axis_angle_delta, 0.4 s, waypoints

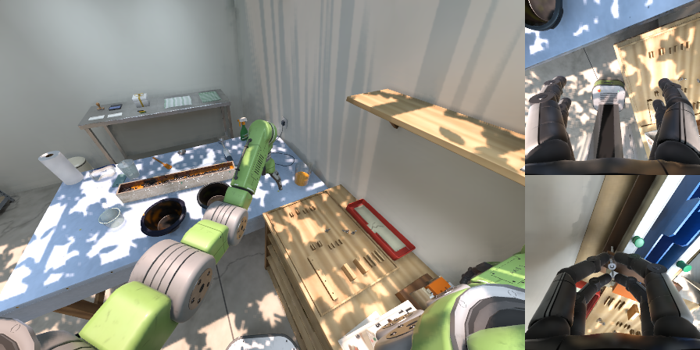R 245 -724 153, 0 0 -100, -75 66 0, 5, tips 18 -11 146, 18 10 146, -18 10 146, -18 -10 146. L 635 -38 293, 0 0 -100, 0 -100 0, 126, tips 18 74 147, 18 -74 147, -18 -74 147, -18 74 147. Base. Camera 117 -9 842, 73 -4 -69, -6 -100 0

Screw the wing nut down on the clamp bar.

right position: 0.0 0.0 0.0; rotation: 0.00 0.00 -1.00 21.5; gripper: 0.3; thumb: 0.0 0.2 -0.1; index: 0.0 -0.2 0.0; middle: 0.0 -0.2 0.0; ring: 0.0 0.4 -0.1
left position: 0.0 0.0 0.0; rotation: -0.69 -0.72 -0.05 0.1
base: 0.0 0.0 0.0
